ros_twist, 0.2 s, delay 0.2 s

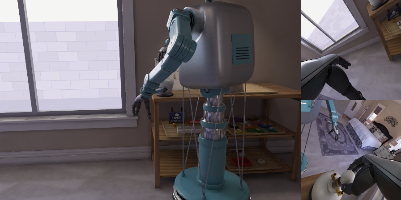R 496 -71 987, 0 -1 -100, 2 100 -1, 36, tips 16 20 124, 24 72 126, 7 72 125. L 191 375 740, 0 0 -100, -100 0 0, 96, tips 15 12 123, 21 -106 124, 4 -106 125. Base. Camera -783 1109 1097, 76 -62 -22, -63 -77 -2

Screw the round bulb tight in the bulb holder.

right_twist: {linear: {x: 0.003, y: -0.004, z: 0.000}, angular: {x: -0.01, y: 0.01, z: -1.30}}
right_gripper: {position: 0.022}
right_thumb: {thumb_x: 0.000, thumb_y: 0.000, thumb_z: 0.000}
right_index: {index_x: 0.000, index_y: 0.000, index_z: 0.000}
right_middle: {middle_x: 0.000, middle_y: 0.000, middle_z: 0.000}
left_twist: {linear: {x: 0.000, y: 0.000, z: 0.000}, angular: {x: 0.00, y: 0.00, z: 0.00}}
left_gripper: {position: 0.096}
left_thumb: {thumb_x: 0.000, thumb_y: 0.000, thumb_z: 0.000}
left_index: {index_x: 0.000, index_y: 0.000, index_z: 0.000}
left_middle: {middle_x: 0.000, middle_y: 0.000, middle_z: 0.000}
cmd_vel: {linear: {x: 0.000, y: 0.000}, angular: {z: 0.00}}
